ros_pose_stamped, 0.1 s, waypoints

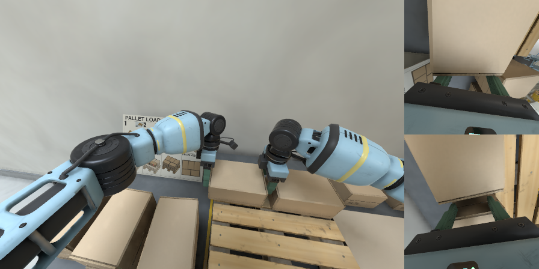R 526 -215 171, 0 -2 -100, -99 12 0, 70. L 544 -3 159, -33 5 -94, -94 10 33, 71. Base. Camera 204 3 617, 80 3 -60, 4 -100 0
right_pose: {position: {x: 0.5257, y: -0.2152, z: 0.1708}, orientation: {x: 0.664, y: -0.748, z: 0.009, w: 0.007}}
right_gripper: {position: 0.0700}
left_pose: {position: {x: 0.5439, y: -0.0028, z: 0.1588}, orientation: {x: 0.659, y: -0.734, z: -0.129, w: 0.108}}
left_gripper: {position: 0.0706}
base: {forward: 0.0000, left: 0.0000, turn_left: 0.000}

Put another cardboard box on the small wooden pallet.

right_pose: {position: {x: 0.5255, y: -0.2092, z: 0.1668}, orientation: {x: 0.675, y: -0.738, z: 0.005, w: 0.000}}
left_pose: {position: {x: 0.5403, y: -0.0149, z: 0.1548}, orientation: {x: 0.660, y: -0.732, z: -0.128, w: 0.110}}
left_gripper: {position: 0.0700}
base: {forward: 0.0000, left: 0.0001, turn_left: 0.000}
